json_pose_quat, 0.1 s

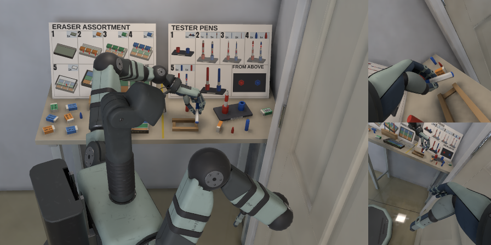R 372 -74 110, -34 24 -91, 65 76 -4, 81, tips 13 -10 103, 18 89 104, 3 89 105, -11 90 102. L 498 422 66, 17 -39 -90, -86 38 -33, 6, tips 11 -30 104, 21 -49 106, 5 -49 105, -9 -34 49. Base. Camera -169 -718 1158, 36 66 -66, 89 -44 4
{"right": {"position": [0.372, -0.074, 0.110], "rotation": [0.207, -0.340, -0.916, -0.054], "gripper": 0.081, "thumb": [0.013, -0.010, 0.103], "index": [0.018, 0.089, 0.104], "middle": [0.003, 0.089, 0.105], "ring": [-0.011, 0.090, 0.102]}, "left": {"position": [0.498, 0.422, 0.066], "rotation": [0.032, 0.511, -0.831, 0.217], "gripper": 0.006, "thumb": [0.011, -0.030, 0.104], "index": [0.021, -0.049, 0.106], "middle": [0.005, -0.049, 0.105], "ring": [-0.009, -0.034, 0.049]}, "base": [0.000, 0.000, 0.000]}

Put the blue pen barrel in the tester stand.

{"right": {"position": [0.373, -0.075, 0.110], "rotation": [0.207, -0.340, -0.916, -0.055]}, "left": {"position": [0.534, 0.417, 0.110], "rotation": [-0.048, 0.549, -0.827, 0.109], "gripper": 0.000, "thumb": [0.013, -0.038, 0.102], "index": [0.020, -0.044, 0.104], "middle": [0.005, -0.047, 0.104], "ring": [-0.008, -0.035, 0.049]}}
